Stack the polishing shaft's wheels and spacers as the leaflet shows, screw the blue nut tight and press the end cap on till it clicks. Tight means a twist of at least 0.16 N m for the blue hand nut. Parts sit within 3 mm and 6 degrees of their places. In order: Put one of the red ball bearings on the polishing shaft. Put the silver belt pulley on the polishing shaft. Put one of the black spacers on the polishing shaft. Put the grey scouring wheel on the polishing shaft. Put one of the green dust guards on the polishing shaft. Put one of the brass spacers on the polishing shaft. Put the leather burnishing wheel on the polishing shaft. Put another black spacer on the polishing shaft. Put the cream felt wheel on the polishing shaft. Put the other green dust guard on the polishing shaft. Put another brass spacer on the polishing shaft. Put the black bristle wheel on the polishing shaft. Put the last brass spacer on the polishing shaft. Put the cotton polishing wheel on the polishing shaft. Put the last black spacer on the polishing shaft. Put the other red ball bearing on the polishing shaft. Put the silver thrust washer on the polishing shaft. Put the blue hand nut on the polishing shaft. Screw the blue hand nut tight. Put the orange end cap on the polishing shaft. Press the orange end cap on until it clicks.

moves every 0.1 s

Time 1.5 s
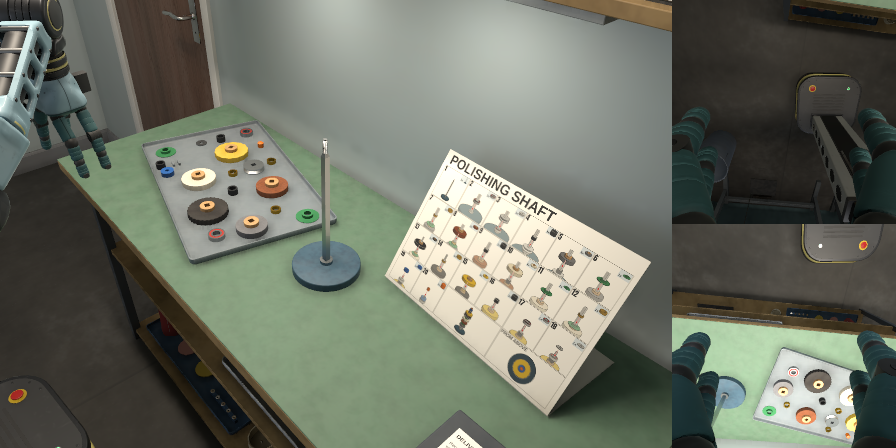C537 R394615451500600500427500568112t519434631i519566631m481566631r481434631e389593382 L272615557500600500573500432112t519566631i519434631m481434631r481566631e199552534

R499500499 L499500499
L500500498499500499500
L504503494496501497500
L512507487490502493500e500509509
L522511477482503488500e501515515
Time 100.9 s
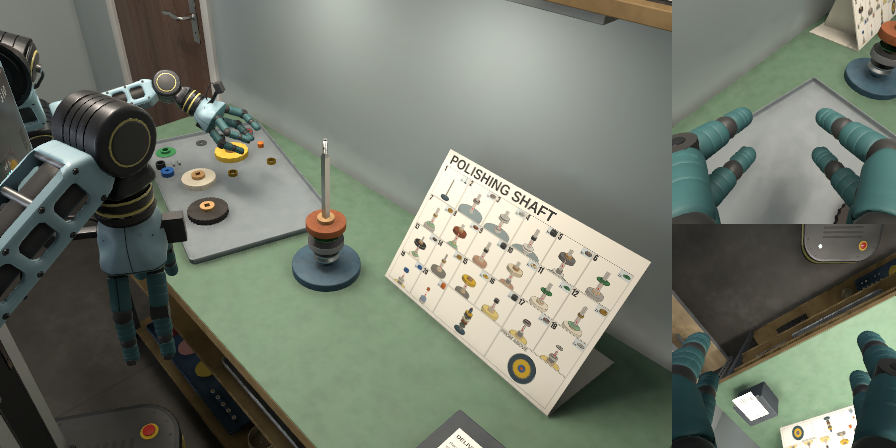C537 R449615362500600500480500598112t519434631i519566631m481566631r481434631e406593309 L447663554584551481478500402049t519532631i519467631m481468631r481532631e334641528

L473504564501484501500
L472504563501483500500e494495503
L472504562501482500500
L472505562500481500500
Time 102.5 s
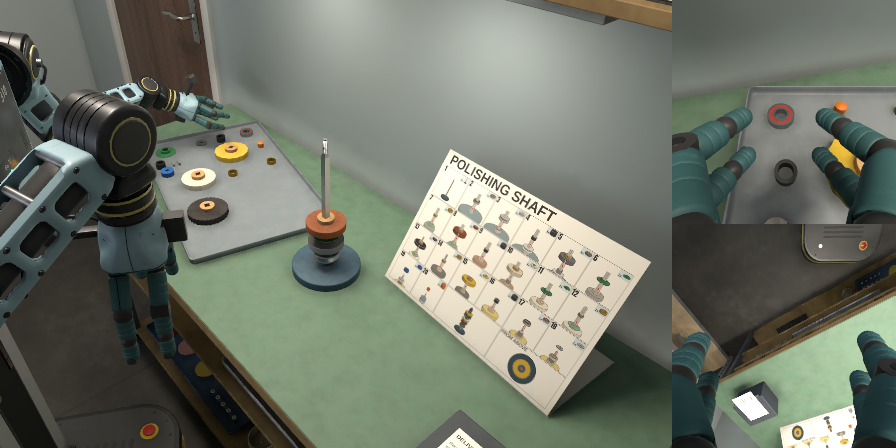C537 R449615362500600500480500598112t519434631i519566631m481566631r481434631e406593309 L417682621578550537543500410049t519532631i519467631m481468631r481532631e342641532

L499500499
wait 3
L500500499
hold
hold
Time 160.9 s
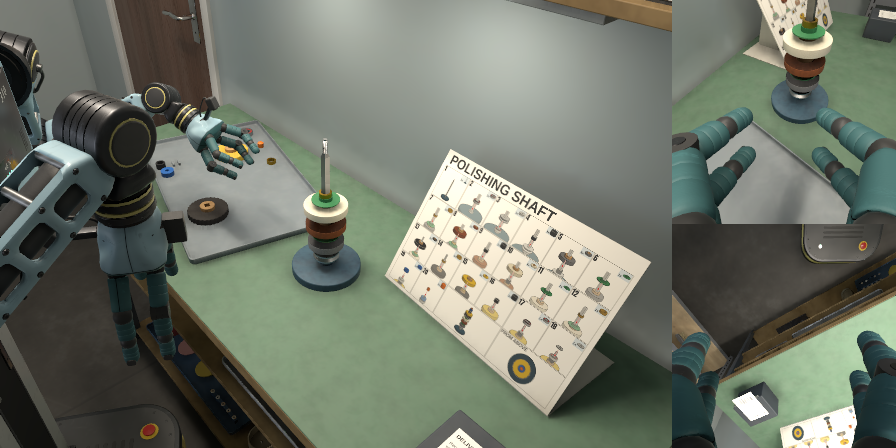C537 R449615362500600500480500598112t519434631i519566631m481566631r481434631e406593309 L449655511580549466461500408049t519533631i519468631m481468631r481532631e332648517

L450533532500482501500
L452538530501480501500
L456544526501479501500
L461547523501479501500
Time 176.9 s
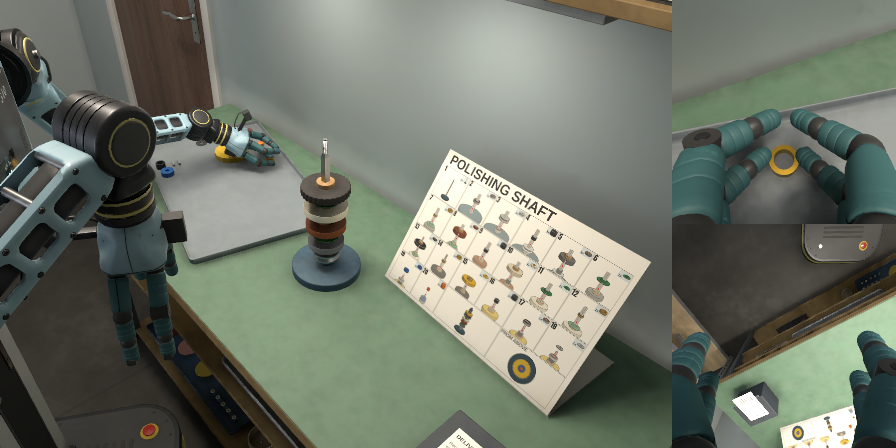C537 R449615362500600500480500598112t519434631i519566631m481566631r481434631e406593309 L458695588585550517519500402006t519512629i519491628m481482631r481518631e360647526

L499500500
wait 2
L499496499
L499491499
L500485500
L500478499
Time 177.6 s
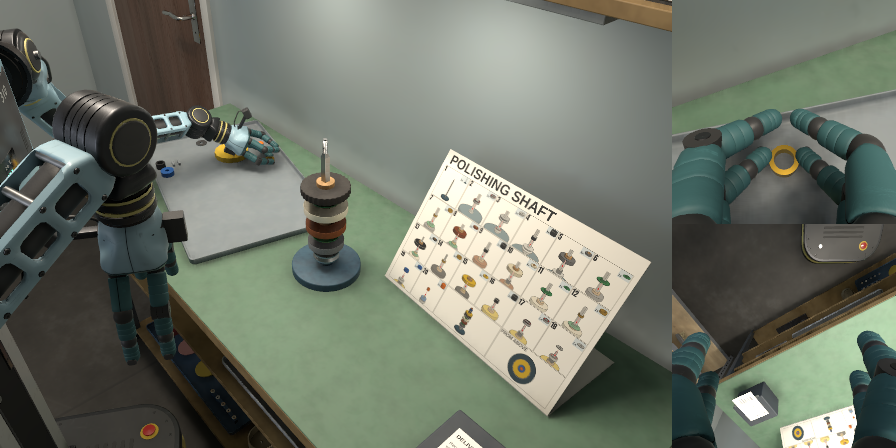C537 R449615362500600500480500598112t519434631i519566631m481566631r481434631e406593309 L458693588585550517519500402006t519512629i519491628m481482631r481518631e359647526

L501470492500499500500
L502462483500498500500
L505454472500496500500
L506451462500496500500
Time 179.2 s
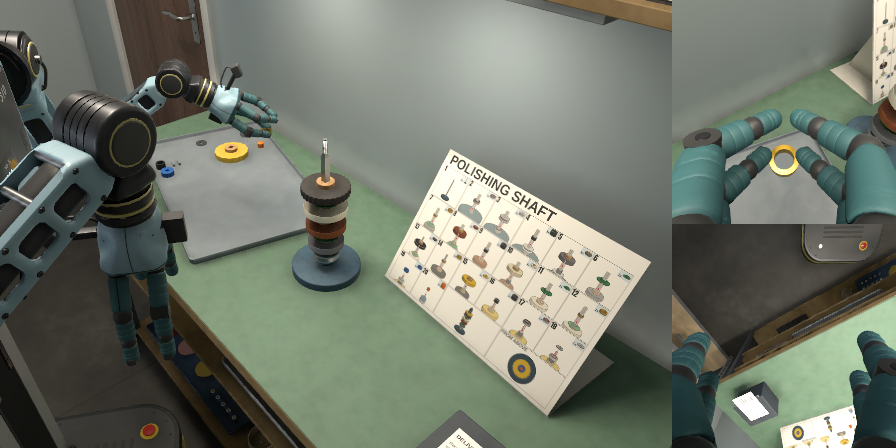C537 R449615362500600500480500598112t519434631i519566631m481566631r481434631e406593309 L464641529586550506506500400005t519512629i519491628m481482631r481518631e352652516

L500460445500519500500
L501459447500521500500
L503457449500523500500
L506457451499524500500
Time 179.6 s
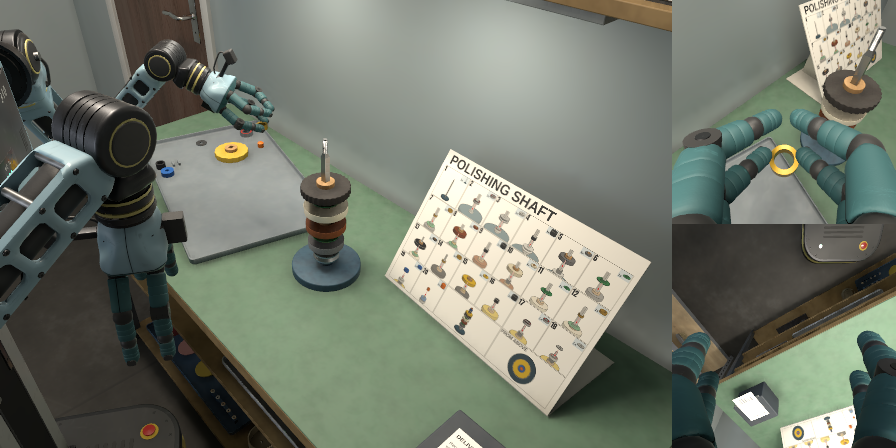C537 R449615362500600500480500598112t519434631i519566631m481566631r481434631e406593309 L465627510586550487485501401005t519512629i519491628m481482631r481518631e360650520

L512459454499525500500
L517464457500524500500
L522473463500521500500
L522482471500517500500
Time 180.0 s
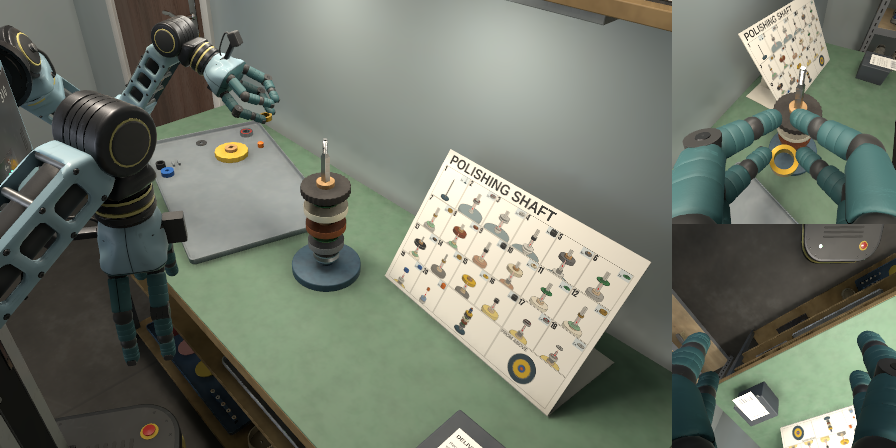C537 R449615362500600500480500598112t519434631i519566631m481566631r481434631e406593309 L470615495579550465460500409005t519512629i519491628m481482631r481518631e376644524

L516491482
L508496491
hold
hold
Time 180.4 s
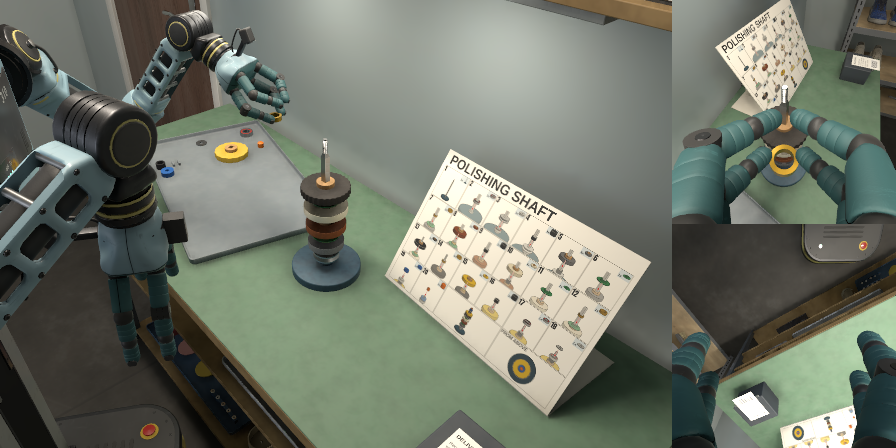C537 R449615362500600500480500598112t519434631i519566631m481566631r481434631e406593309 L475613490576551458452500412005t519512629i519491628m481482631r481518631e382642523

hold
hold
L499499500
L505499497
L515499491
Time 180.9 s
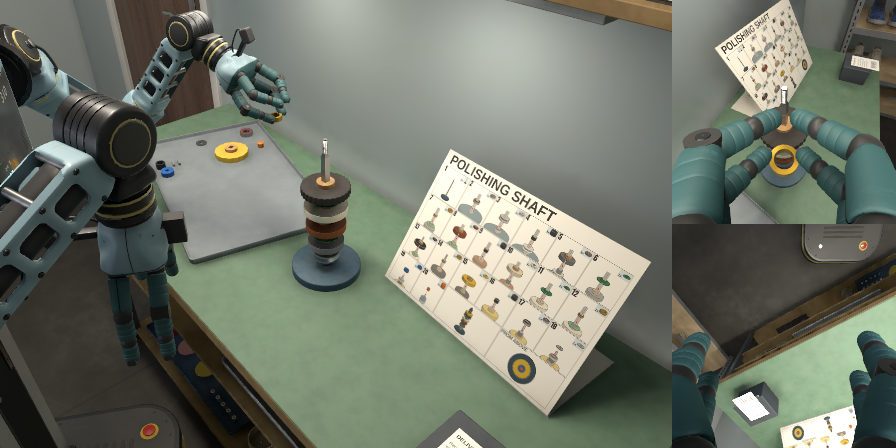C537 R449615362500600500480500598112t519434631i519566631m481566631r481434631e406593309 L475613490576550458452500413005t519512629i519491628m481482631r481518631e383642523

L528500484
L540501477
L545501474
L544500474500500499500
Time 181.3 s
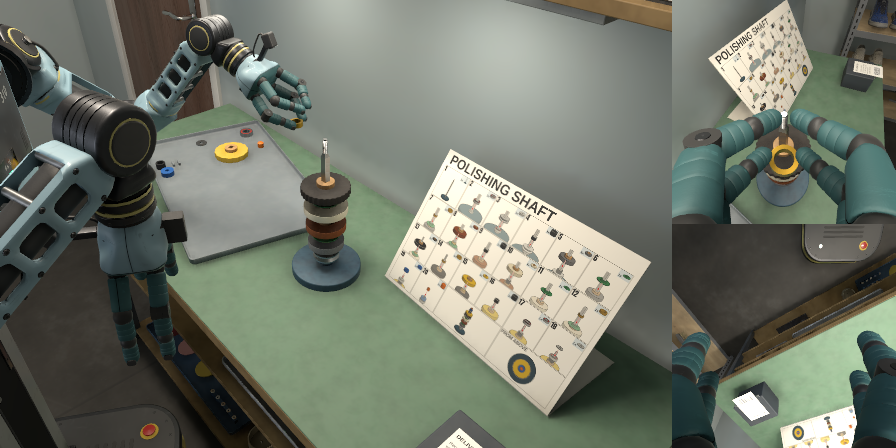C537 R449615362500600500480500598112t519434631i519566631m481566631r481434631e406593309 L487613483575551458451500413005t519512629i519491628m481482631r481518631e392639519

L535500479
L525502485
L514505491
L506508496
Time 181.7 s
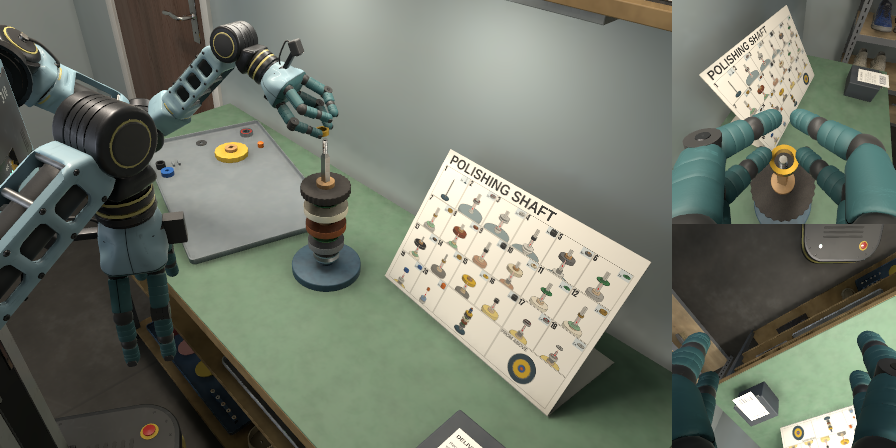C537 R450615362500600500480500598112t519434631i519566631m481566631r481434631e406593309 L498614477575550458451500413005t519512629i519491628m481482631r481518631e399636514

L501512500
L500517501
L499523501
L499528501
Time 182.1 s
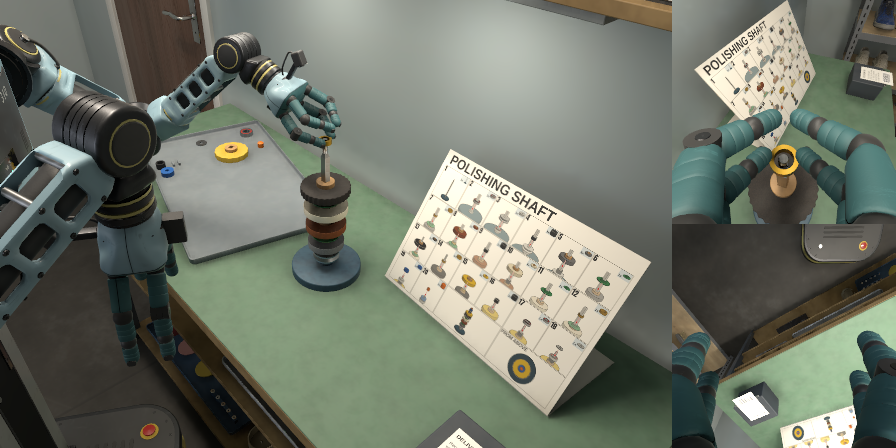C537 R449615362500600500480500598112t519434631i519566631m481566631r481434631e406593309 L499620477576550458451500413005t519512629i519491628m481482631r481518631e397638513

L498535501
L498540501
L498539500
L499534500
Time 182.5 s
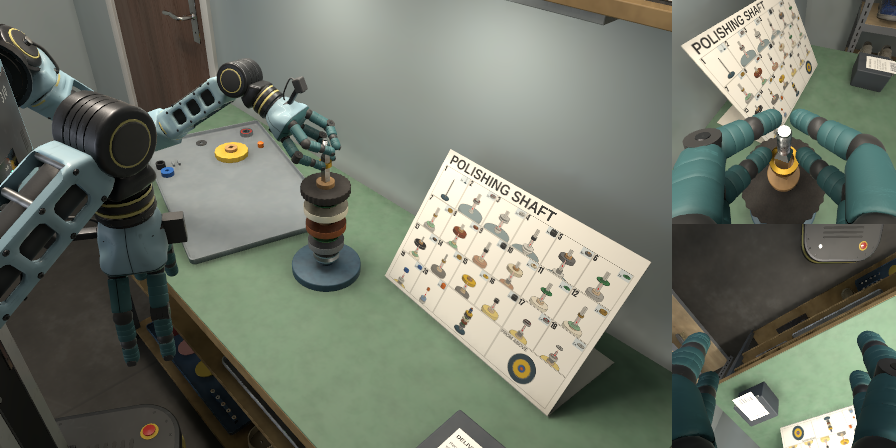C537 R449615362500600500480500598112t519434631i519566631m481566631r481434631e406593309 L498632477576550458451500413005t519512629i519491628m481482631r481518631e391643513

L499523501
L499512501
hold
hold
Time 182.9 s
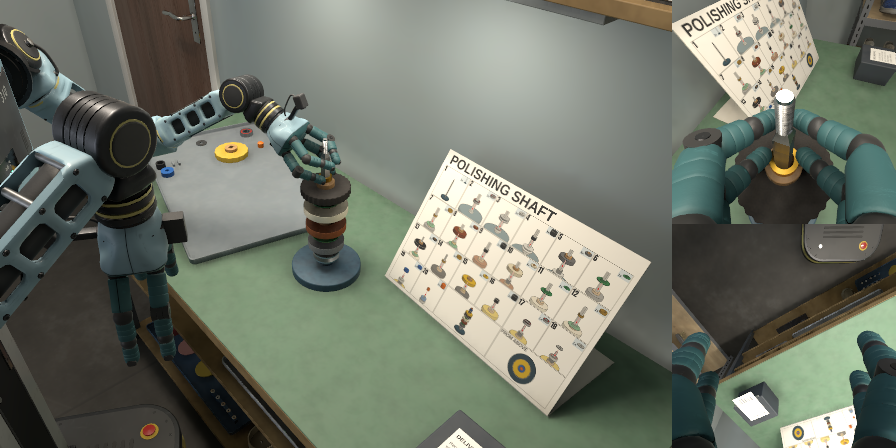C537 R449615362500600500480500598112t519434631i519566631m481566631r481434631e406593309 L498638477576550458451500413005t519512629i519491628m481482631r481518631e389645512

hold
hold
hold
L498499501
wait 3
L499500501
Lt500505501i500494502m500504499r500497499
L499501501t500514502i500484503m500493500r500507500
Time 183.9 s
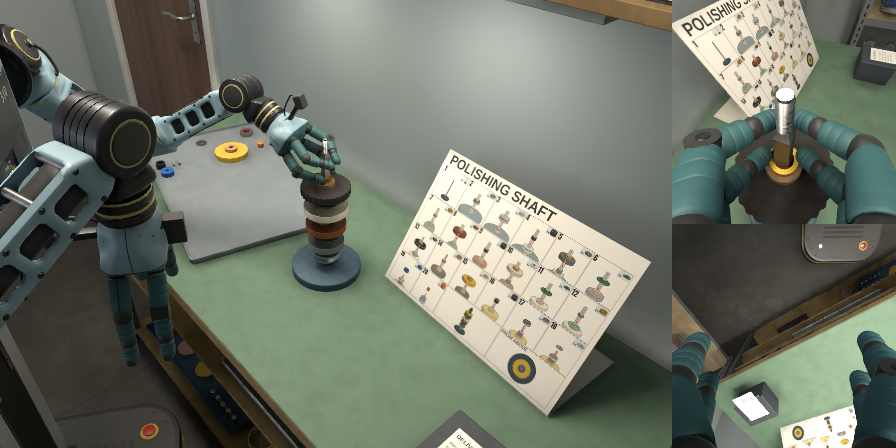C537 R449615362500600500480500598112t519434631i519566631m481566631r481434631e406593309 L498639477576550458451500413007t519513629i519490628m481482631r481518631e389645512

Lt500519502i500478503m500486500r500514500
Lt500515501m500485500r500514500
L497498502m500490500
L490496505i500495500m500496500r500504500
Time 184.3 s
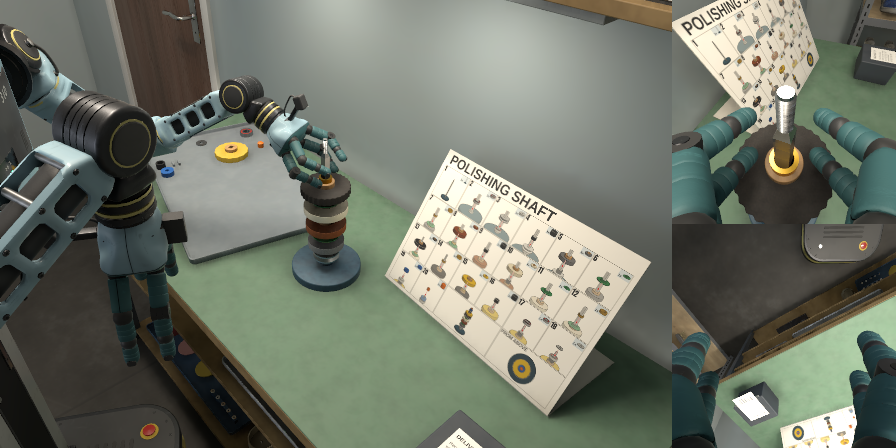C537 R449615362500600500480500598112t519434631i519566631m481566631r481434631e406593309 L498639477576550458451500413045t519531631i519470631m481469631r481531631e389645512

L481494511
L470494521
L461496532
L455499542
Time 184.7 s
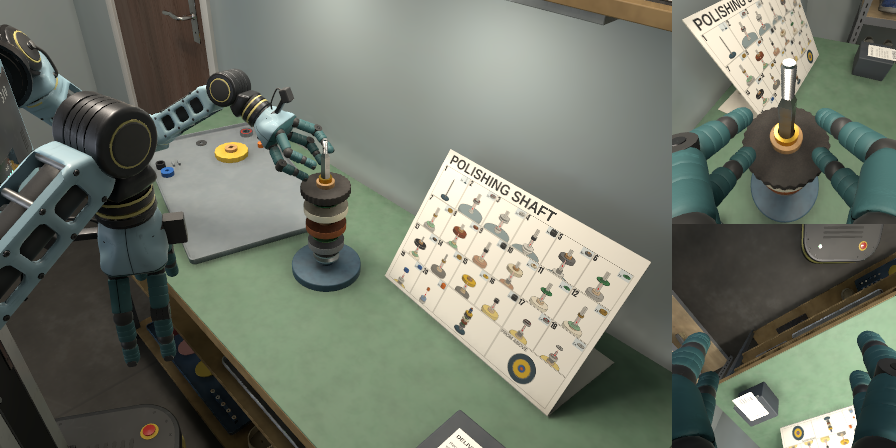C537 R450615362500600500480500598112t519434631i519566631m481566631r481434631e406593309 L490637483576550458452500412048t519532631i519468631m481468631r481532631e382646517

L452502549500500500500
L453506553
L455508555500499501500
L458510557
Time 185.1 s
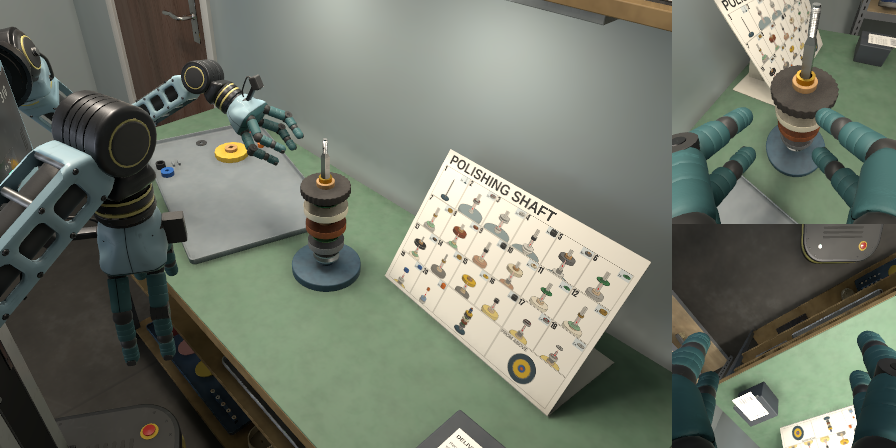C537 R449615362500600500480500598112t519434631i519566631m481566631r481434631e406593309 L476638498576549458452500412048t519532631i519468631m481468631r481532631e365647525

L460511558500499501500
L463513560500499501500
L465515561501498501500
L468517562501497501500
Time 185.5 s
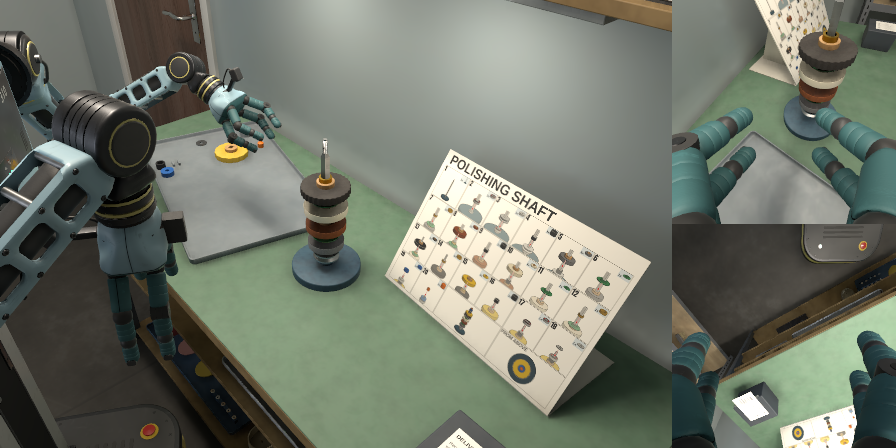C537 R449615362500600500480500598112t519434631i519566631m481566631r481434631e406593309 L462643520577550460453500411048t519532631i519468631m481468631r481532631e350645529

L469518563501497501500
L471519563500496501500
L472519564500495501500
L474520564500494500500
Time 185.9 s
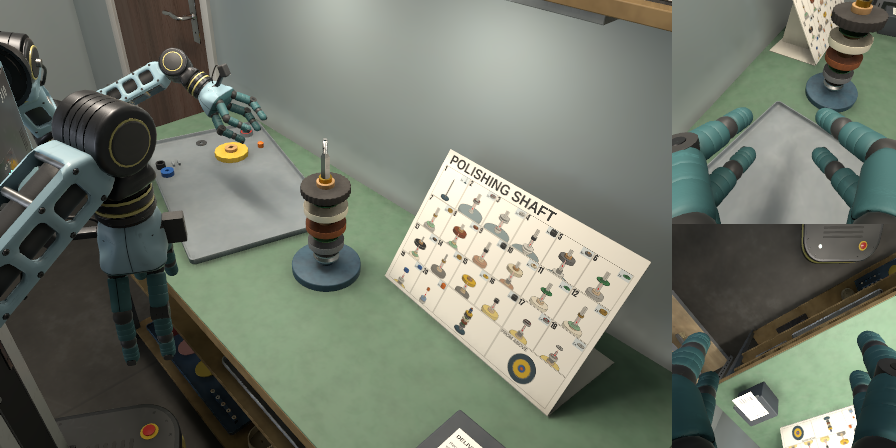C537 R449615362500600500480500598112t519434631i519566631m481566631r481434631e406593309 L452649541578551463457500410048t519532631i519468631m481468631r481532631e343643529

L474521564501493500500
L475521563501492500500
L475522563501491501500
L474523563500490501500
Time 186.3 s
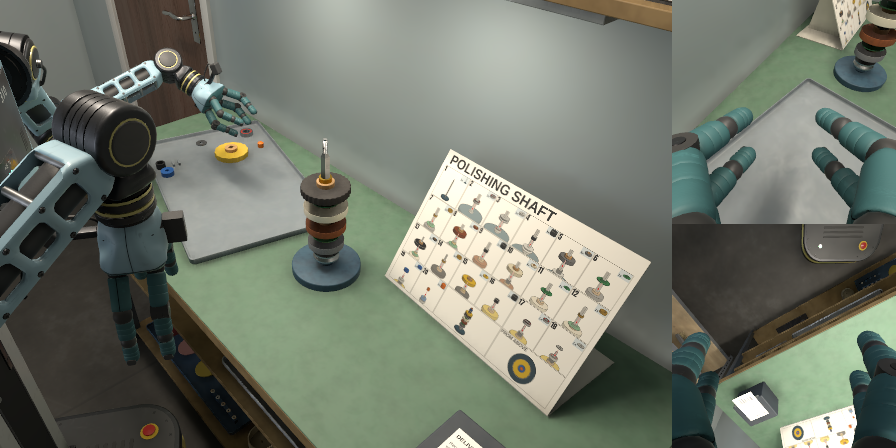C537 R449615362500600500480500598112t519434631i519566631m481566631r481434631e406593309 L444656562581551469464500407048t519532631i519468631m481468631r481532631e342642531

L474524562500489500500
L474527561500487500500
L474530559501486500500
L475535555501486500500
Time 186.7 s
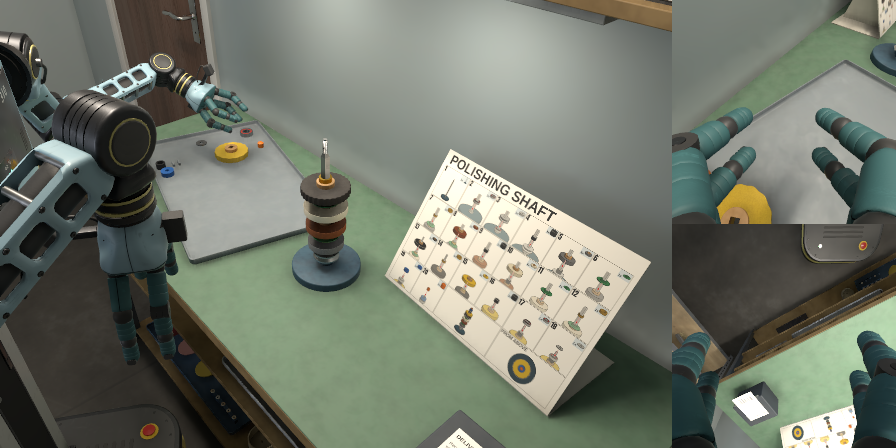C537 R449615362500600500480500598112t519434631i519566631m481566631r481434631e406593309 L435665583584550480477499403048t519532631i519468631m481468631r481532631e344640533

L477539549501486500500
L482540537500488500500
L487536526500491500500
L493524514501494500500
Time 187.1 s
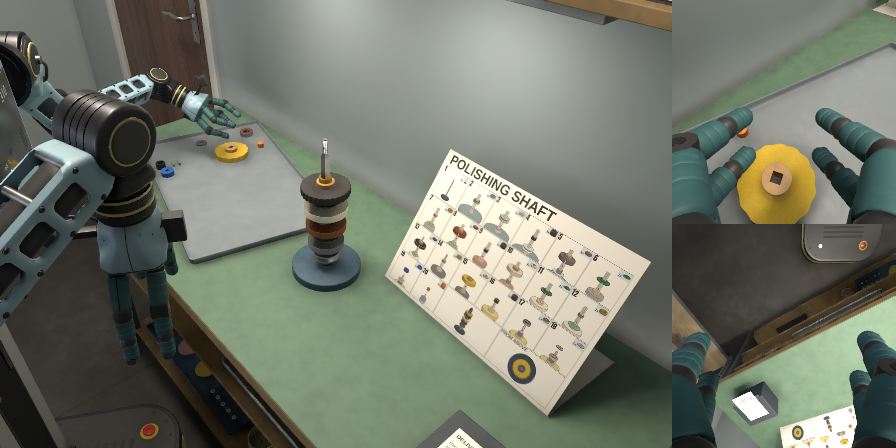C537 R449615362500600500480500598112t519434631i519566631m481566631r481434631e406593309 L429676597586549490489499401048t519532631i519468631m481468631r481532631e348640535

hold
hold
hold
hold
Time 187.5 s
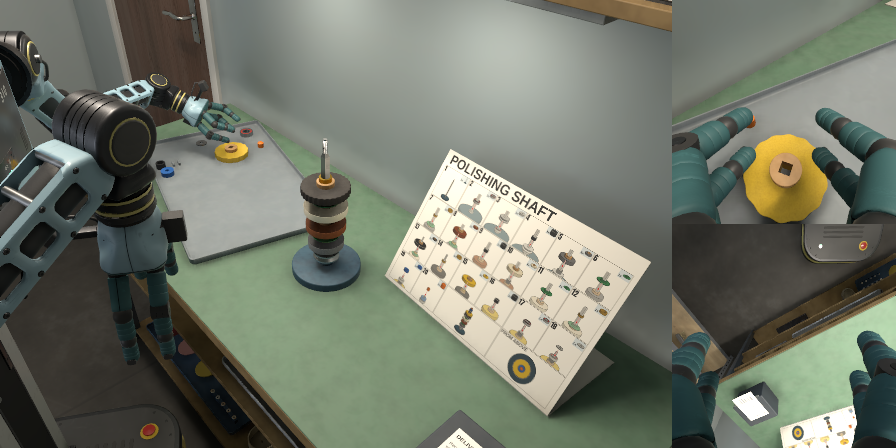C537 R449615362500600500480500598112t519434631i519566631m481566631r481434631e406593309 L428681599587550494493500400048t519532631i519468631m481468631r481532631e349640534

hold
hold
L499500499
hold
hold
L500499499
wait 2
L499511499
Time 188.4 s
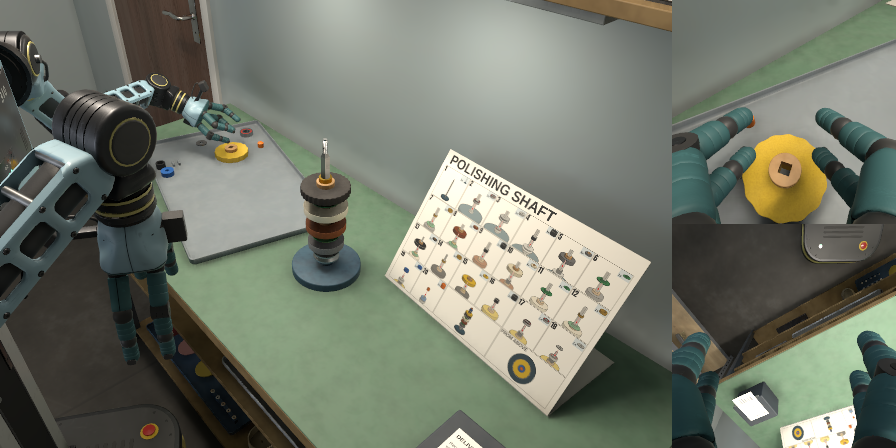C537 R449615362500600500480500598112t519434631i519566631m481566631r481434631e406593309 L428681599587550494493500400048t519532631i519468631m481468631r481532631e349640534

L499523499
L500529498
L500526499
L499516499
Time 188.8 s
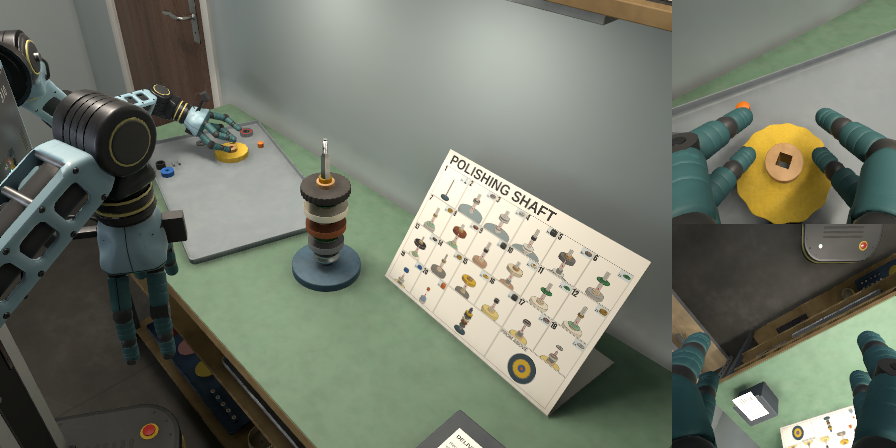C537 R449615362500600500480500598112t519434631i519566631m481566631r481434631e406593309 L429689599587549494493500400048t519532631i519468631m481468631r481532631e353640534

L499508499
hold
L499501499
hold
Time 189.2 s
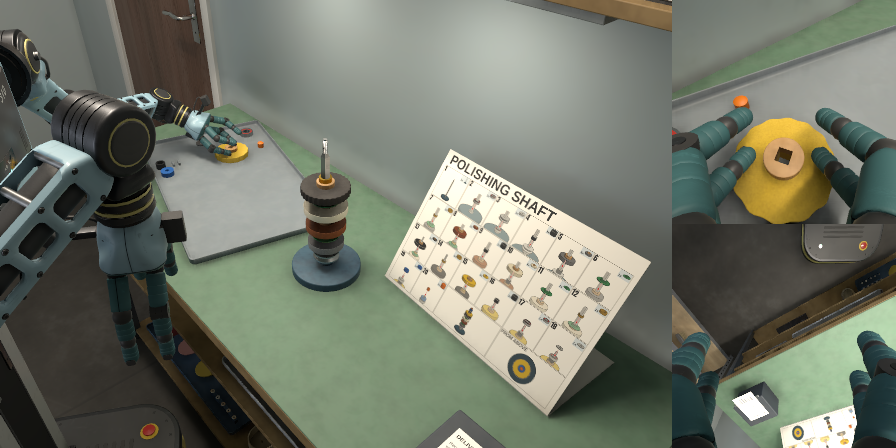C537 R449615362500600500480500598112t519434631i519566631m481566631r481434631e406593309 L429691599587549494493500400048t519532631i519468631m481468631r481532631e354640535

Lt500494500i500506500m500506500r500494500
Lt500497500i500505500m500504500r500496500
L499502500t500487497i500521495m500520495r500479495
Lt500476491i500536485m500537485r500462485
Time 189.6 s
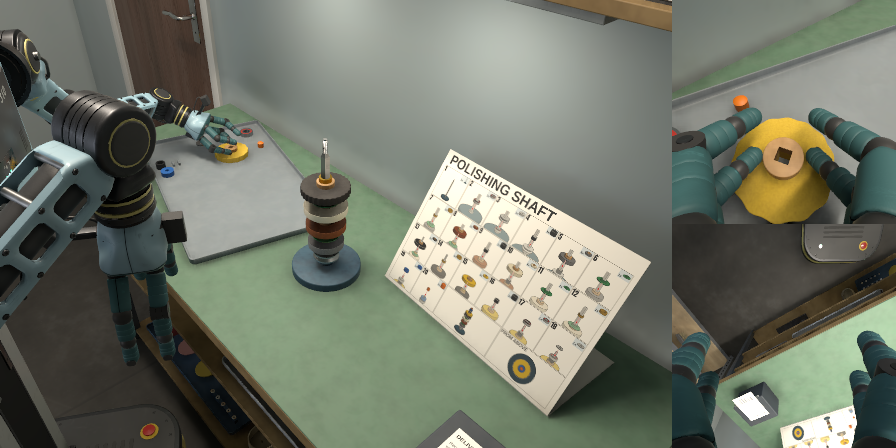C537 R449615362500600500480500598112t519434631i519566631m481566631r481434631e406593309 L428691599587550494493500400027t519523630i519480629m481476630r481524630e354640535

L499501500t500468485i500544474m500545474r500454474
Lt500478489i500531480m500542475r500458475
Lt500491496i500513493m500538479r500462479
L499498500t500494498i500507497m500534483r500466483
L499493500t500497500i500504499m500530487r500470487
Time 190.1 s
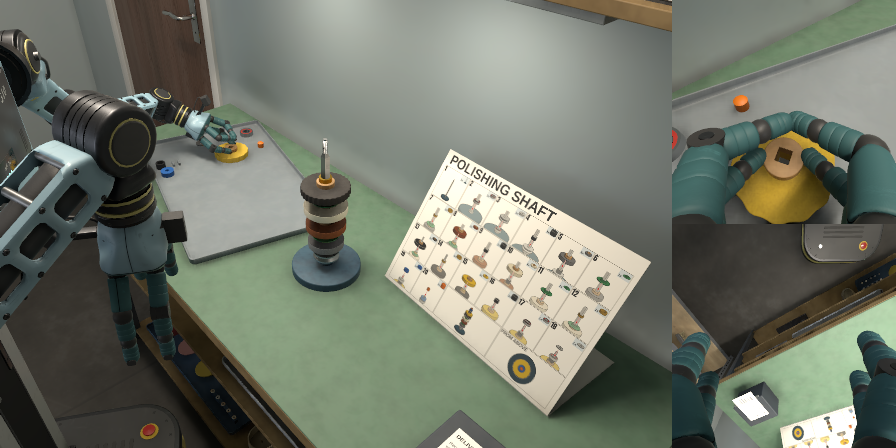C537 R449615362500600500480500598112t519434631i519566631m481566631r481434631e406593309 L428691599587550494493500400000t519509625i519499622m481477630r481522630e354640535

L499486500t500498500i500502500m500527489r500473489
L500478499t500500501i500499501m500523491r500477491
L503468493500499499500t500511505i500481508m500503501r500498501
L508459486500497498500t500510505m500503502r500497502
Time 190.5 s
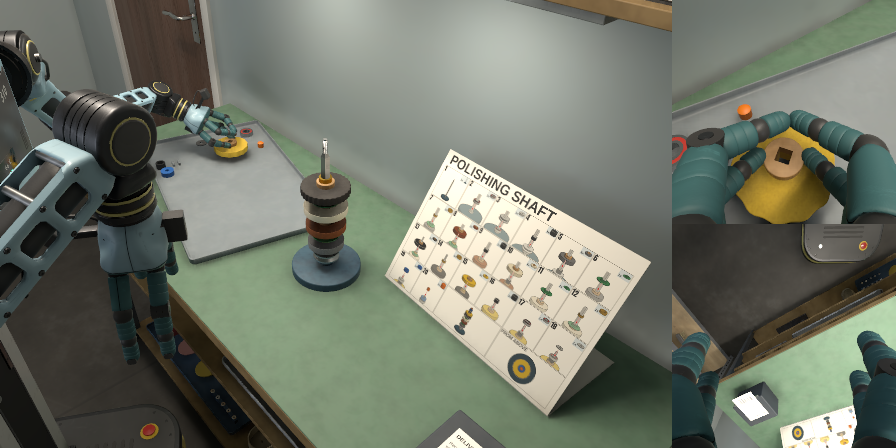C537 R449615362500600500480500598112t519434631i519566631m481566631r481434631e406593309 L429685599586550494493500400002t519512627i519495625m481477630r481523630e350641534

L515457472500495498500i500485506m500504502r500496502
L522459460499493498500m500505500e472513476
L527464449499492498500m500506500r500494500
L529469443499492498500m500507499r500493499
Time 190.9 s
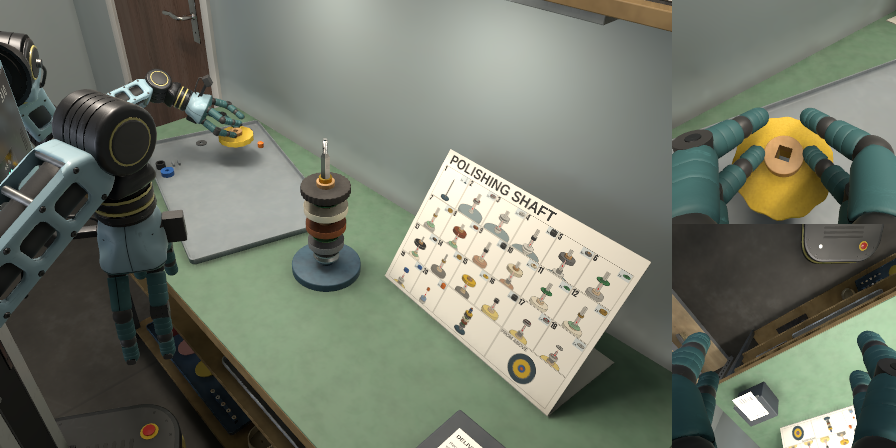C537 R449615362500600500480500598112t519434631i519566631m481566631r481434631e406593309 L434673590587549500500500400024t519520631i519480631m481476632r481524633e341645526

L529474440500494498500r500492498
L528476439500495498500m500508498
L527477439m500509497r500491497
L527476439500498499500r500491497
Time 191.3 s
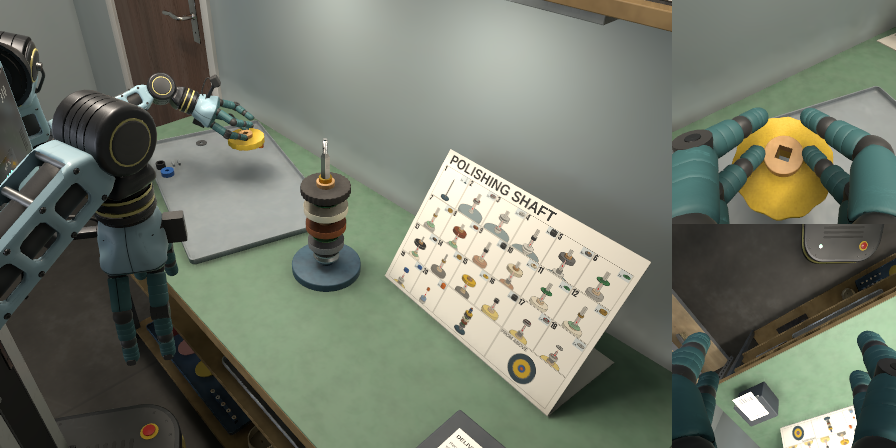C537 R449615362500600500480500598112t519434631i519566631m481566631r481434631e406593309 L445663568587548508508501400024t519520631i519480631m481476633r481524633e337649518

L525475440m500510497r500490497
L524473441499501500500r500490496
L522470442499503500500m500511496r500489496
L520468442499506500500
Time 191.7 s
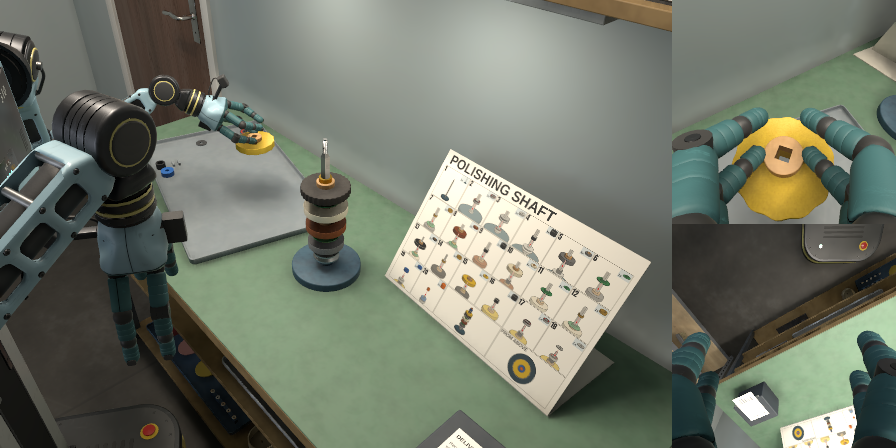C537 R449615362500600500480500598112t519434631i519566631m481566631r481434631e406593309 L454654547587548508508500400024t519520631i519480631m481476632r481523632e340652513

L518464444500508500500m500512496r500488496
L516461446500510500500
L515458449500512500500m500513496r500487496
L513456450499514500500
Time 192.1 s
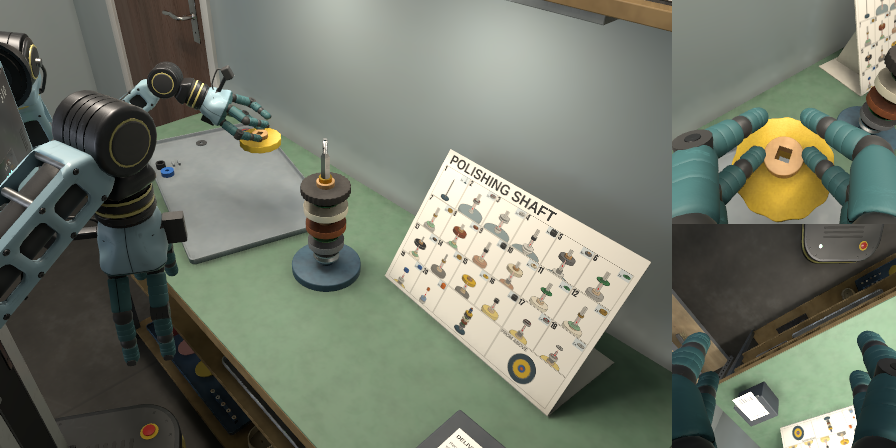C537 R449615362500600500480500598112t519434631i519566631m481566631r481434631e406593309 L461642528587549499499501400024t519520631i519480631m481477632r481523631e348653513

L513453452499516500500m500514496r500486496
L512452453499518500500
L513450454500520500500m500515495r500485495
L514451455500522500500
